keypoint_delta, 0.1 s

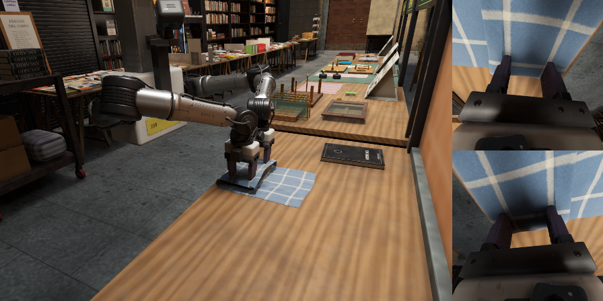R 37 426 801, 0 100 0, 88 0 -48, 57. L 100 426 912, 0 100 0, -88 0 48, 50. Camera 472, -1 40 92, 100 3 0

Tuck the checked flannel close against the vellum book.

R502501501494499501502500497 L501502499495501504504501499
